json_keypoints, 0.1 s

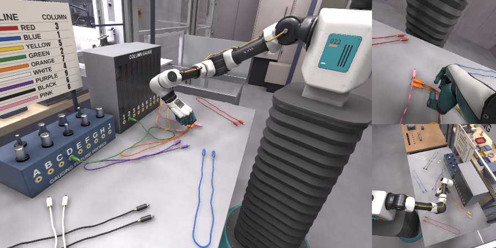R 254 -463 40, -25 -5 -97, -20 98 0, 10, tips 17 29 107, 18 66 108, 7 43 74, -10 40 66, -21 39 59. Base. Camera 917 93 515, -67 -56 -48, -67 74 8
{"arm": {"points": [284.1, -457.7, 156.0, 257.4, -478.3, 39.8, 251.4, -448.6, 39.9], "thumb": [17.2, 29.1, 106.6], "index": [17.5, 65.5, 107.7], "middle": [6.7, 43.2, 73.9], "ring": [-9.9, 39.9, 65.5], "little": [-21.1, 38.7, 59.4]}, "base": [0.0, 0.0, 0.000]}

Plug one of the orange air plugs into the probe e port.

{"arm": {"points": [278.7, -461.3, 156.3, 255.1, -492.6, 40.5, 244.6, -446.8, 39.8], "thumb": [15.7, 15.6, 110.6], "index": [15.0, 82.0, 114.2], "middle": [6.7, 43.5, 73.5], "ring": [-10.0, 39.9, 65.7], "little": [-20.8, 38.7, 59.4]}, "base": [-0.1, 0.0, 0.000]}
